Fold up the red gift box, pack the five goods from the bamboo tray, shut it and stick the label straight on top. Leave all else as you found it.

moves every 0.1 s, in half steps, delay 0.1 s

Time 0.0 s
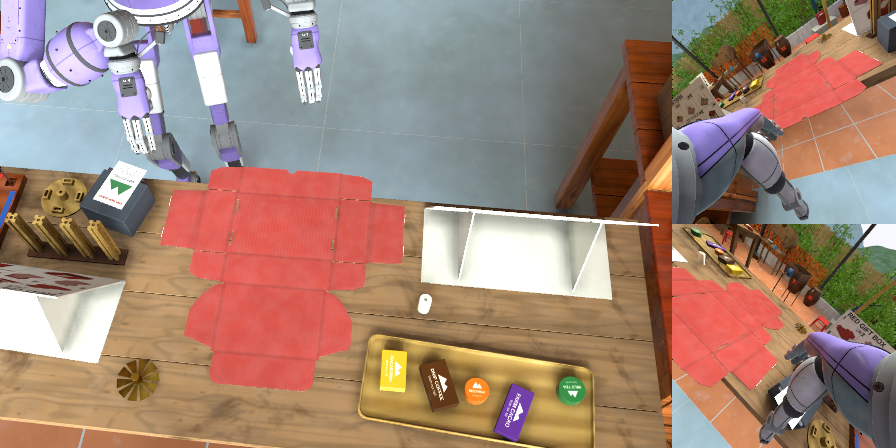C561 R395788472500600500515500401096t515488623i521606624m504606625r487607622e324775494 L479803518500600501485499599096t515512623i521394624m504394625r487393622e477769615

hold
B500501500
B500503499
B500506498
B500510496
B500514495
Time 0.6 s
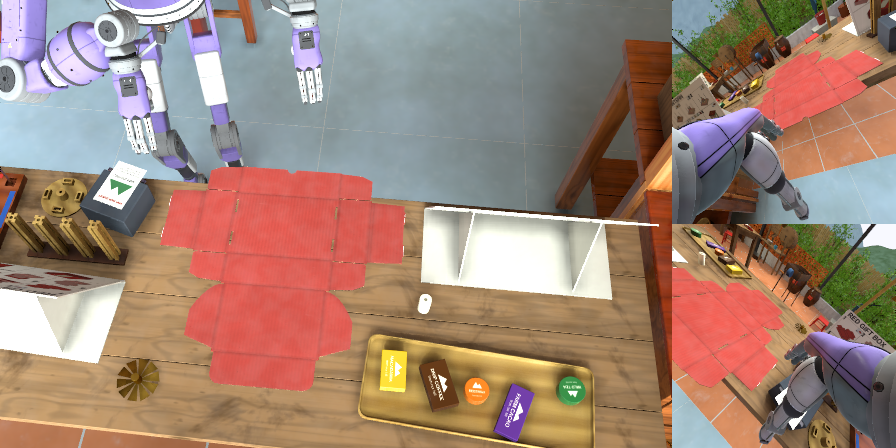C561 R396788472500600500515500401096t515488623i521606624m504606625r487607622e325775495 L479803518500600501485499599096t515512623i521394624m504394625r487393622e479769615

B500517494
B499519493
B499522492
B500525492
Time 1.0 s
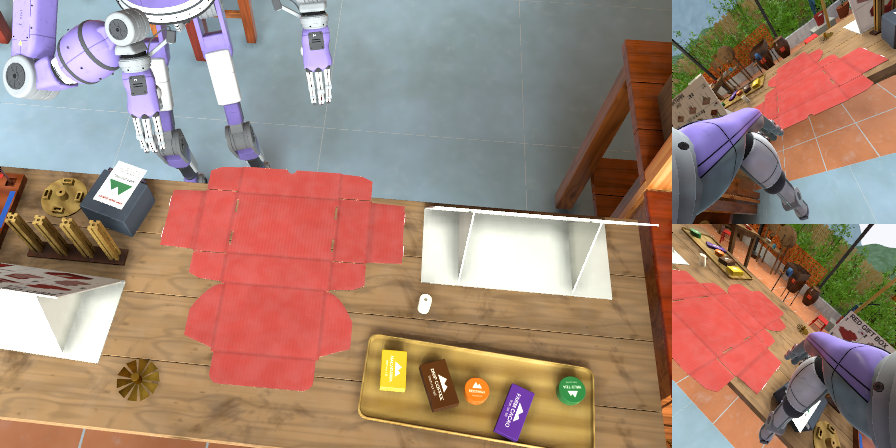C561 R401788473500600500513500401096t515488623i521606624m504606625r487607622e331775497 L485803517500600501487499599096t515512623i521394624m504394625r487393622e486769614

B500527491
B500529489
B500532488
B500533489
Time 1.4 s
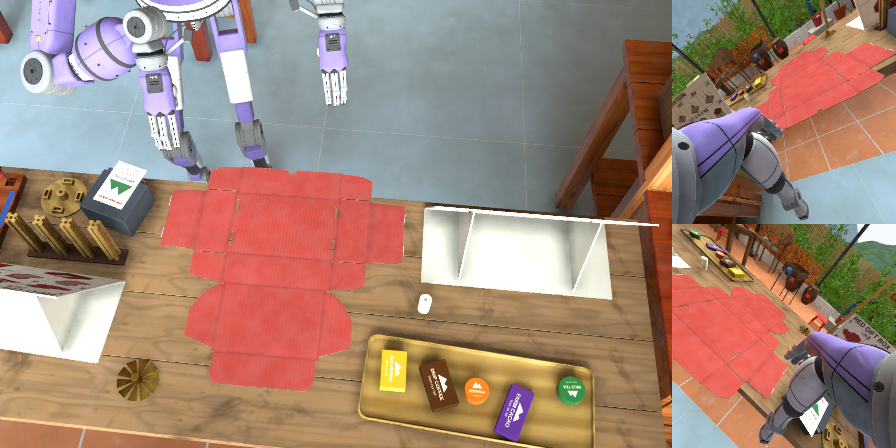C561 R410788474500600500510500401096t515488623i521606624m504606625r487607622e340775500 L495803516500600501490499599096t515512623i521394624m504394625r487393622e499769613

B499535488
B499536487
B500537487
B500538487
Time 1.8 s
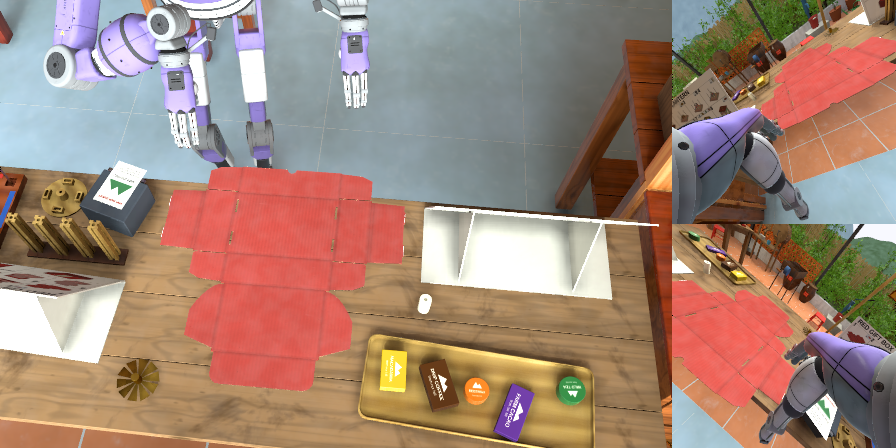C561 R421788475500600500506500400096t515488623i521606624m504606625r487607622e352775504 L508803514500600501494499600096t515512623i521394624m504394625r487393622e516769611

B500539486
B500538486
B500539486
B499539487
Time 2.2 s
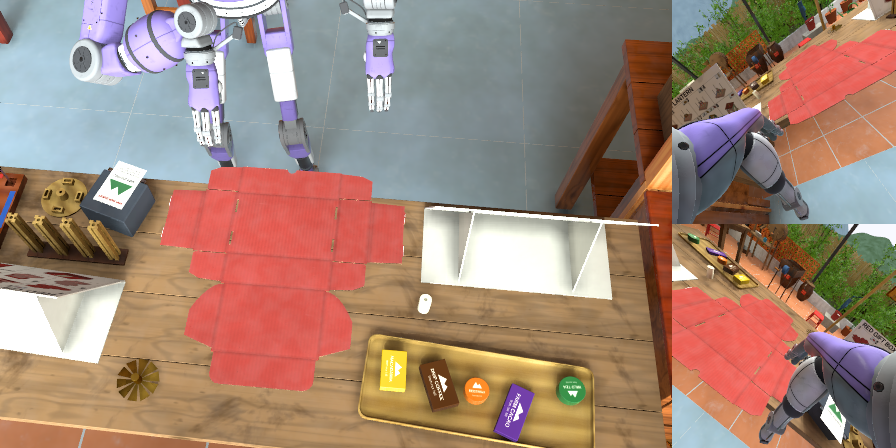C561 R433788476500600500502500400096t515488623i521606624m504606625r487607622e366775508 L522803511500600501498499600096t515512623i521394624m504394625r487393622e534769607

B499538487
B500537487
B500536487
B500534488
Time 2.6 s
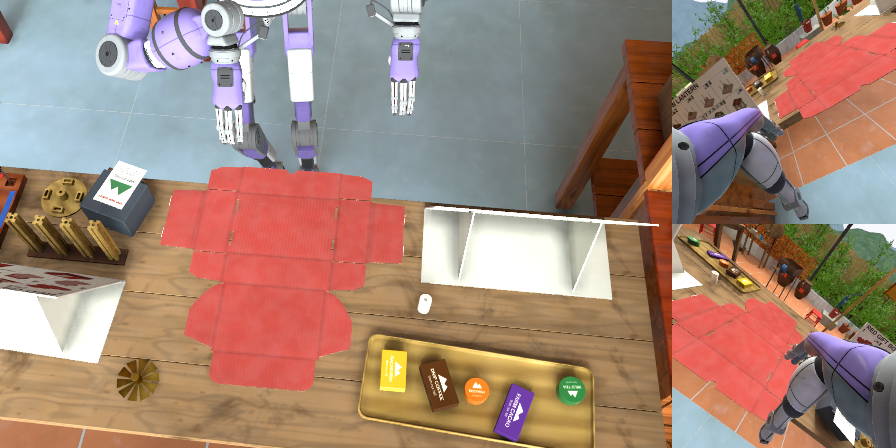C561 R446788477500600499498499400096t515488623i521606624m504606625r487607622e380775511 L536803508500600501502499600096t515512623i521394624m504394625r487393622e552769604

B500533488
B500531489
B500529490
B499526491
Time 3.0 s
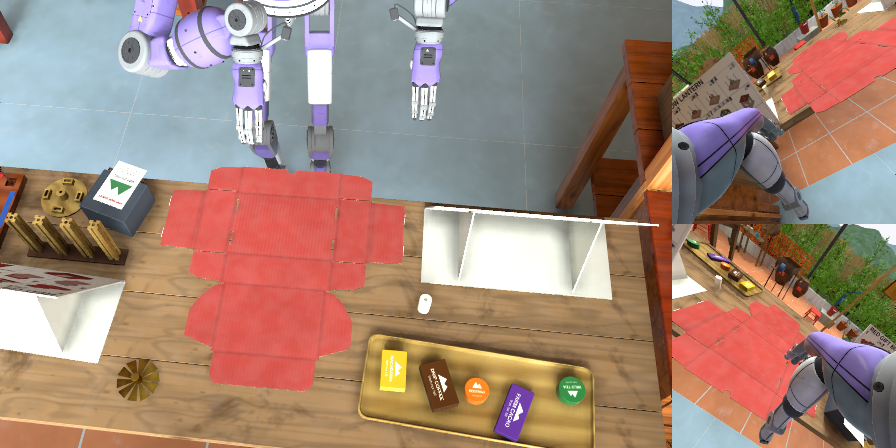C561 R457788477500600500494500400096t515488623i521606624m504606625r487607622e392775513 L548803504500600501506499600096t515512623i521394624m504394625r487393622e567769599

B499524491
B500521492
B500518494
B500516495
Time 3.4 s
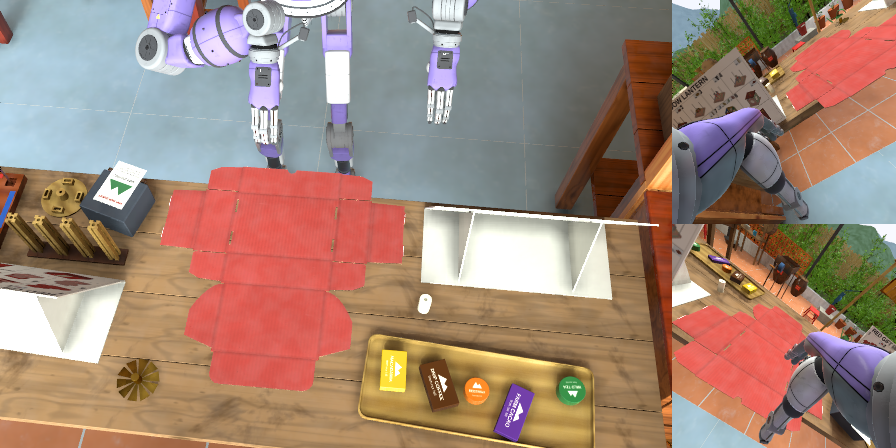C561 R465788476500600499492499400096t515488623i521606624m504606625r487607622e401775515 L557803502500600501508499600096t515512623i521394624m504394625r487393622e578769596

B500512496
B500508497
B500505498
hold
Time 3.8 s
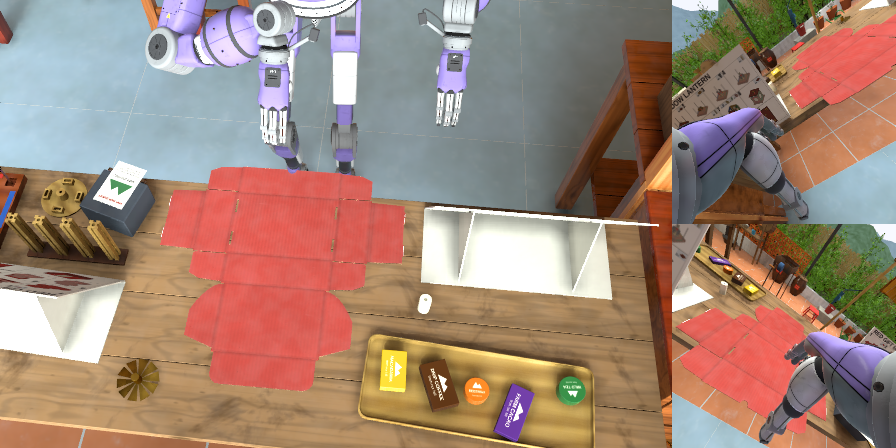C561 R469788476500600500491500400096t515488623i521606624m504606625r487607622e405775515 L561803500500600501509499600096t515512623i521394624m504394625r487393622e584769594

hold
hold
E493499
E471495
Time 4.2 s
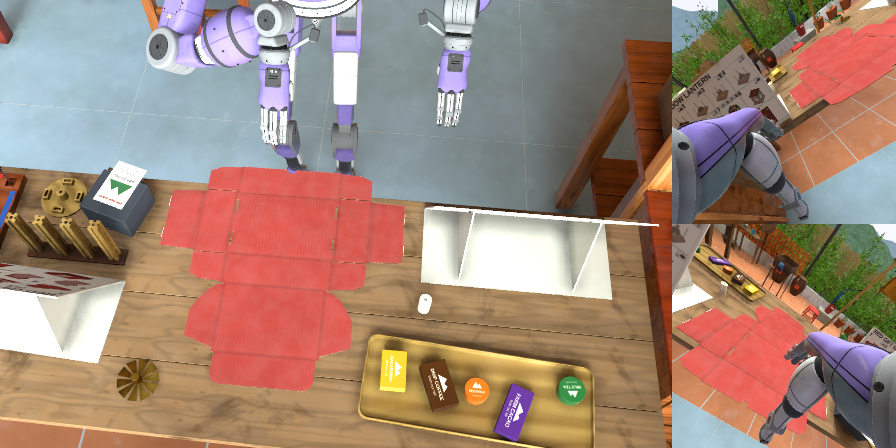C561 R469788476500600500490500400096t515488623i521606624m504606625r487607622e406775515 L561803500500600501510499600096t515512623i521394624m504394625r487393622e584769594

E440489
E415484
E406482
E420485
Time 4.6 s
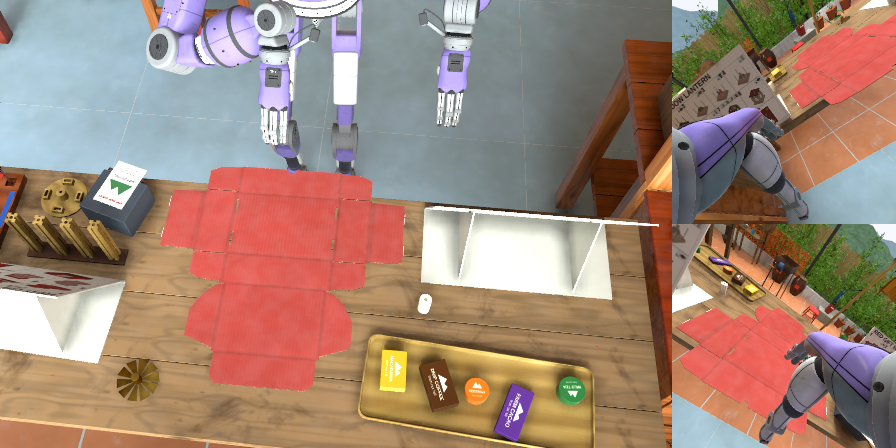C561 R469788476500600500490500400096t515488623i521606624m504606625r487607622e406775515 L561803500500600501510499600096t515512623i521394624m504394625r487393622e584769594

E449490
hold
hold
hold
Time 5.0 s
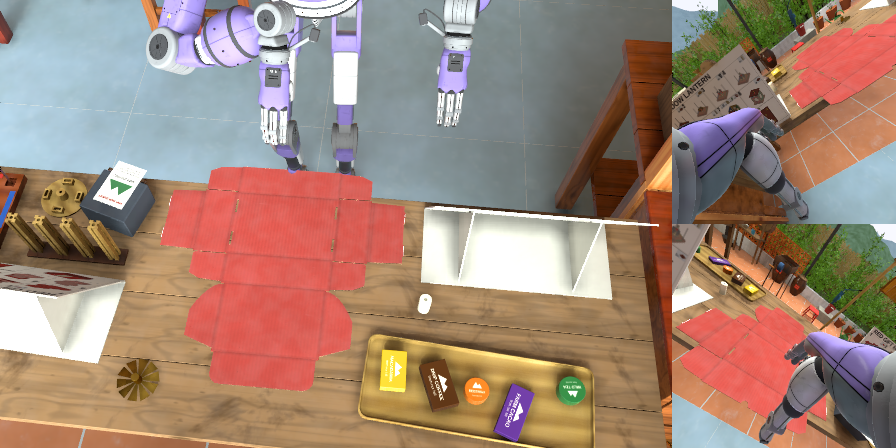C561 R469788476500600500490500400096t515488623i521606624m504606625r487607622e406775515 L561803500500600501510499600096t515512623i521394624m504394625r487393622e584769594

hold
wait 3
Ri499500500m500492500r500498500
Ri497500500m500470494r500475500
Ri495500500m501447474r501445484
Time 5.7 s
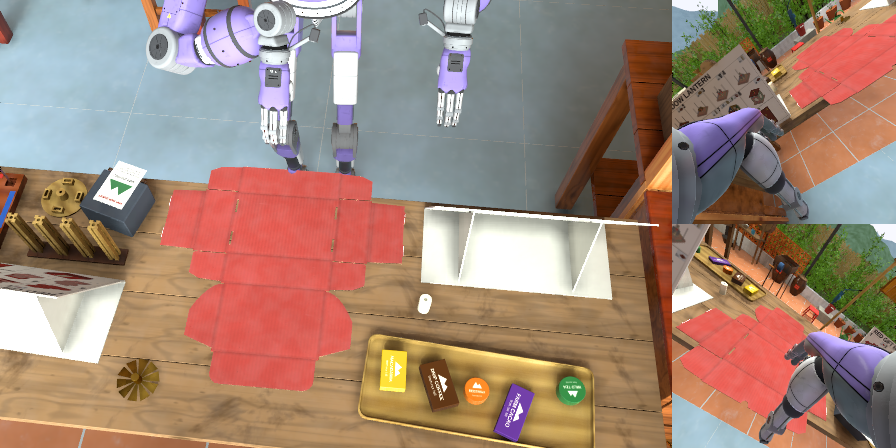C561 R469788476500600500490500400096t515488623i521606624m504601625r487605622e406775515 L561803500500600501510499600096t515512623i521394624m504394625r487393622e584769594

Ri495500500m502449453r502441459
Rm502470457r503462446
Rr501489464
Rr501499484
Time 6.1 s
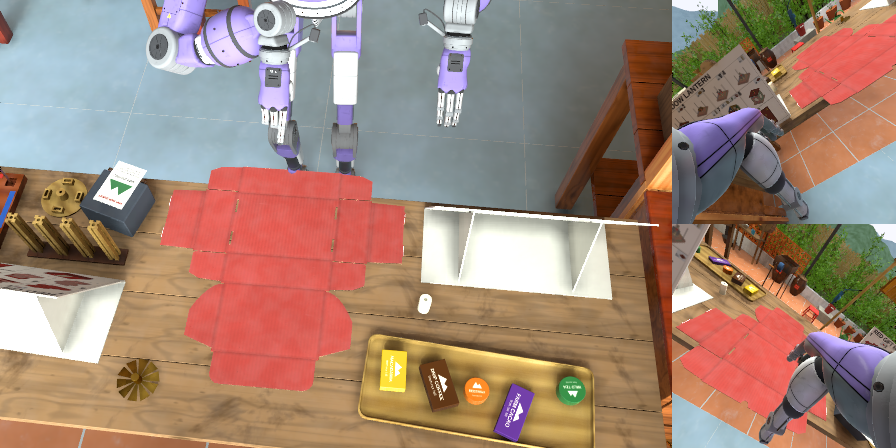C561 R469788476500600500490500400072t515488623i515605624m506544578r490540575e406775515 L561803500500600501510499600096t515512623i521394624m504394625r487393622e584769594

Rr500500495
hold
Li499500500m500507500r500502500
Li497500500m500533494r500520501
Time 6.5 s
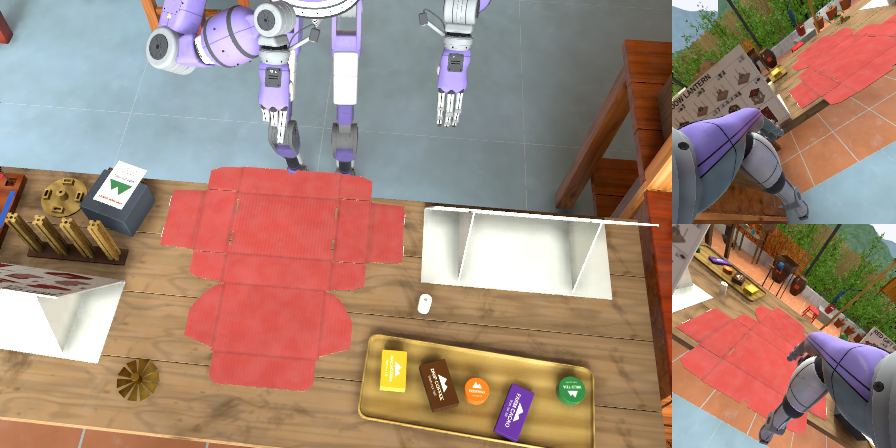C561 R469788476500600500490500400072t515488623i515605624m506543575r490540566e406775515 L561803500500600501510499600096t515512623i521394624m504394625r487393622e584769594

Li495500500m501555473r501551487
Li495500500m502551457r502562458
Lm502528461r502542447
Lm501508478r502515462
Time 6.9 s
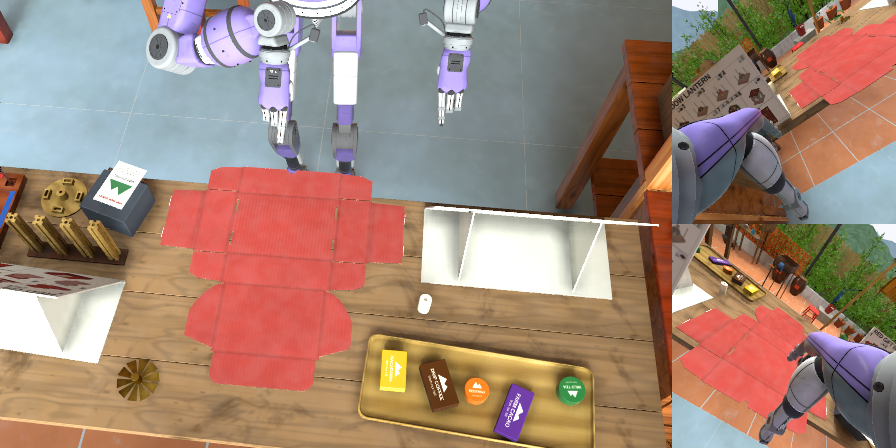C561 R469788476500600500490500400072t515488623i515605624m506543575r490540566e406775515 L561803500500600501510499600073t515512623i516395624m505453591r489455595e584769594

Lm500503492r501500484
Lm500500494r500500494
Lm500500496r500500497
R480514496498500500500t500505502i500489502 L486506483498500500500t500495502i500511502
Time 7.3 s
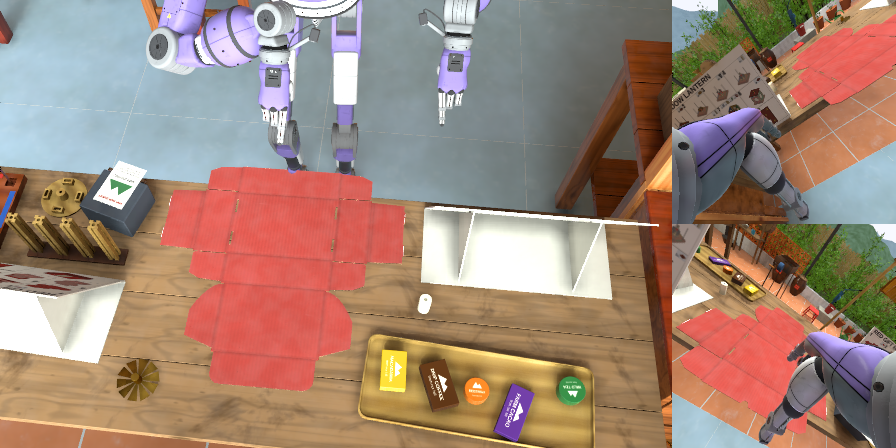C561 R469788476500600500490500400072t515488623i515605624m506543575r490540566e406775515 L561803500500600501510499600072t515512623i515395624m506457575r490460567e584769594

R445536489494502501500t500511502i500483500 L462520451494498501500t500489502i500517500
R418554485492504501500t500511501i500484496 L441530429492496501500t500489501i500516496
R410562484492504501500t500511499i500488489 L433532424492496501500t500489499i500512489
R412560484492504501500t500509496i501489484e418494570 L433532426492496501500t500491496i501511484
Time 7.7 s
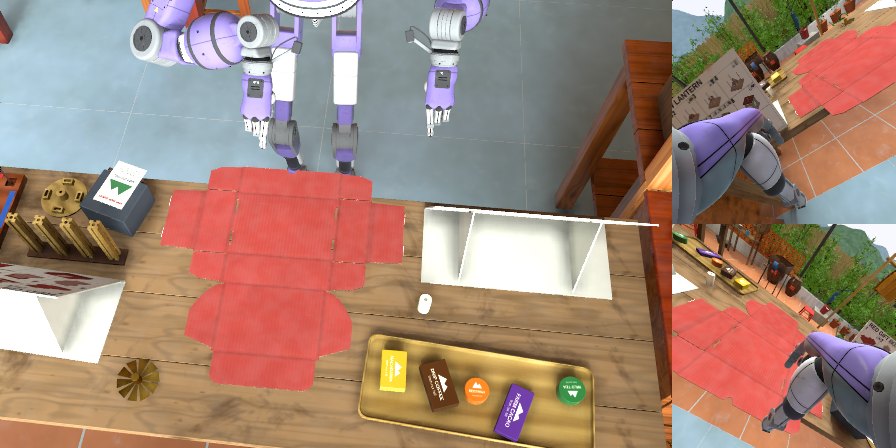C561 R456797473499600495489495401051t515499625i515587622m506543575r490540566e395776523 L552808489499600497508503600051t515501625i515413622m506457574r490460566e584775584

R412558482492504501500t500510490i501491488e424486567 L437530427490496501500t500490490i501509488
R408560482490506501500t500512483i500497493e432482568 L437532425490496501500t500488483i500503493
R408558480490506501500t500510486i500499498 L435534425490494501500t500490486i500501498
R408560478490504501500t500505498i501495498m500500499 L433534424490494501500t500494498i501505498m500500499r500500499
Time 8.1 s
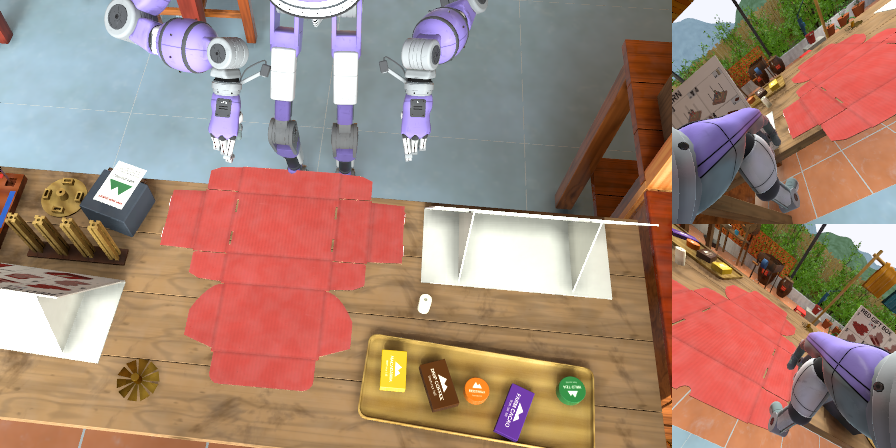C561 R437810469498599489485489402031t516514612i516577608m506543575r490540566e379774538 L538815473499600491504509599032t516486612i516423608m506457574r490460566e577787567

R412560478492504501500t500499500i500499500 L435534422490496501500t500501500i500501500m501500500r500500499
R426566481492504501500t500501499i500499500 L446544435492498501500t500499499i500501500
R444580485t500507496i500495499m500500498r500500498 L458564454494498501500t500493496i500505499m500500498r500500498
R469568493496502500500t500502497i500501500m500500501r500500501e501508516 L474560474496498500500t500498497i500499500m499500500r500500501
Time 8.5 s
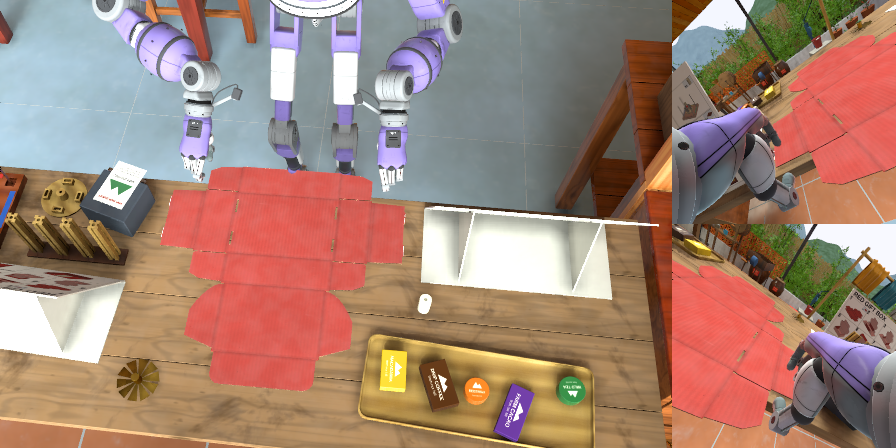C561 R419824465497599484483483403028t516516609i516575607m506543574r490540566e371771549 L525824457499599485502515599028t516483609i516425607m507457574r490460565e563796554

R490532499t500501500i500499500m500501500r501500500 L489532491t500499500i500501500r500500501
R500506500t500497499i499504501m500500501r500500501 Lt500503499i499496501
hold
Rt500499499
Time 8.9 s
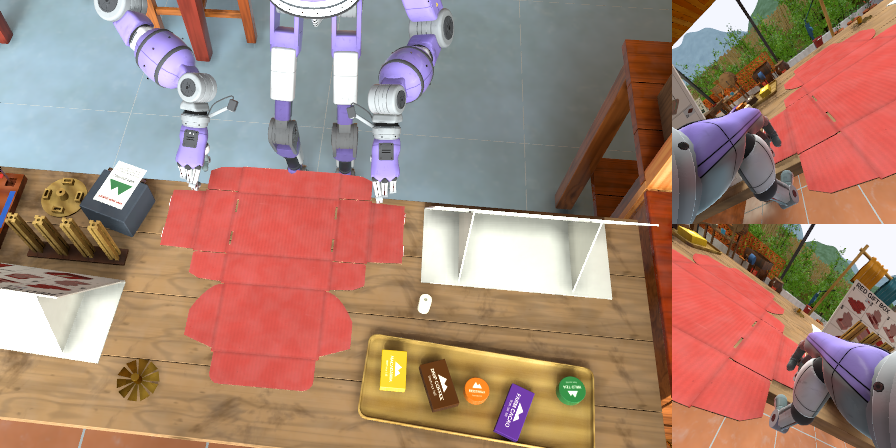C561 R416831464497598482482482403026t516518607i516575607m506544574r490540566e371772551 L523830455500599484501516599026t516482607i516425607m506457574r490460566e557798553

Ri500501500e505512508 Li500499500
Re516532523
Re529546534
Re535548537
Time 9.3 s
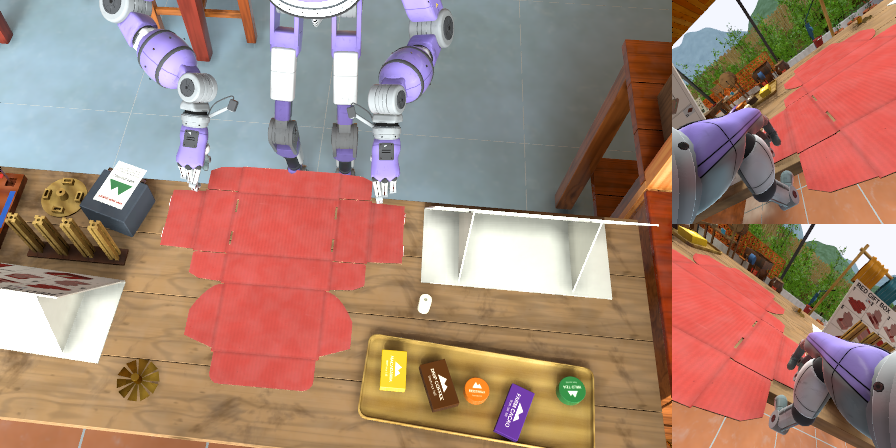C561 R417831464497598483482482403027t516518606i516576607m506543574r490540566e373775553 L523830455499599484501516599027t516482606i516424607m506457574r490460566e557798553

Re543550536
Re549552536
Re557554535
Re563550531
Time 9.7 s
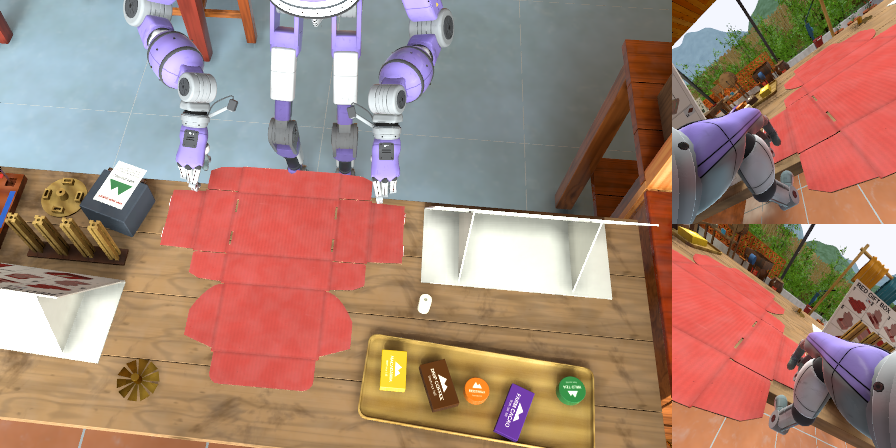C561 R416831464497598483482483403027t516518606i516576607m506543574r490540566e382786561 L523830455499599484501516599027t516482606i516424607m506457574r490460566e557798553

Re571548528
Re579546525
Re582540521
Re586536514
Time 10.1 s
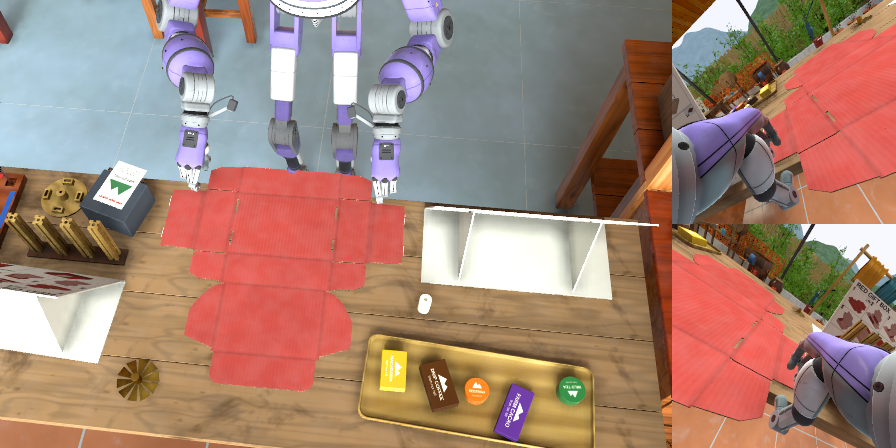C561 R416831464497598483482482403027t516518606i516576607m506543574r490540566e397797567 L523830455499599484501516599027t516482606i516424607m506457574r490460566e558798553

Re587530510
Re565518504
hold
hold
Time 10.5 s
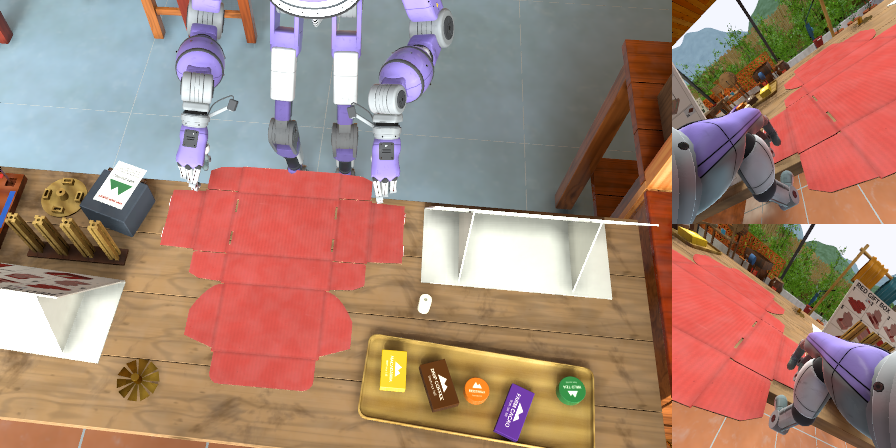C561 R417830464497598483482482403027t516518606i516576607m506543574r490540566e414803569 L523830455499599483501517599027t516482606i516424607m506457574r490460566e558798553

hold
hold
R498512502 L498514500
R496524504 L494526501
R496530504 L494530501
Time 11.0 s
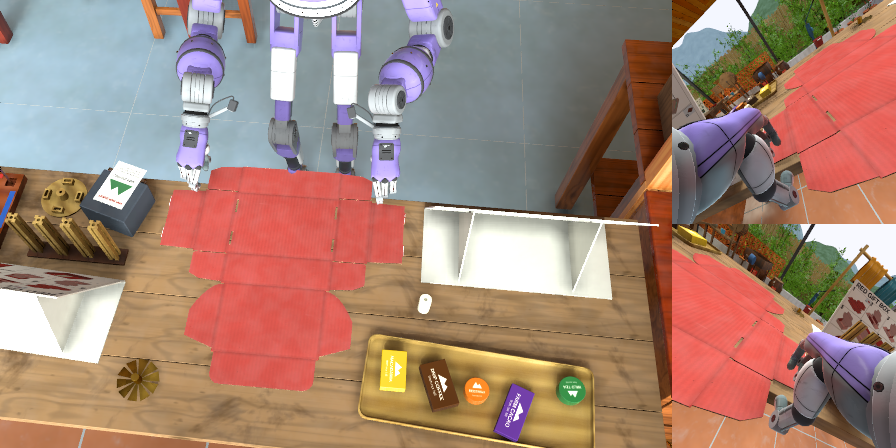C561 R416832464497598482482482403027t516518606i516576607m506543574r490540566e414803570 L523831455499599484501516599027t516482606i516424607m506457574r490460566e557798554

R498528504 L494528499
R508518503 L486518501
R518504500 L480506502
R516500499 L482500502
